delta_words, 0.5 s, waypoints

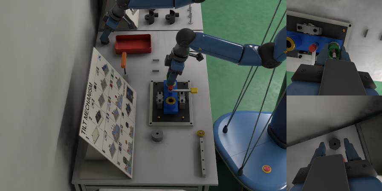R -231 1231 1532, -49 87 9, 18 0 98, 56. L 66 1213 1203, -25 97 1, 4 0 100, 35. Base. Camera 1286, -3 74 68, 100 4 0

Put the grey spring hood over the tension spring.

R right 0 L up 7 tipaway 0 open 15 B500500500
